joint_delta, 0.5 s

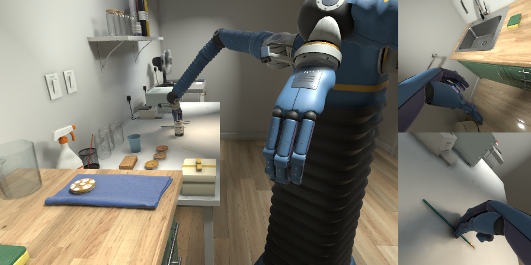R joints 62 111 -112 91 -110 59 -45, 87 -993 15, 8 6 -99, -77 -62 -10, 0, tips 15 36 143, 23 49 142, 7 50 141, -9 32 67. L joints 98 50 -89 117 65 -88 82, 679 200 393, -7 -2 -100, -96 -26 7, 70, tips 15 1 143, 23 -84 142, 6 -84 142, -11 -85 138. Torso joints 442. Camera 1016 381 585, -60 -72 -36, -76 65 -3

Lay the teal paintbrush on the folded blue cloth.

R484553473599447484567500t501507499i499498499m500497499r500500500 L500499500499500500500501t500500500i500500500m500499500r500500500
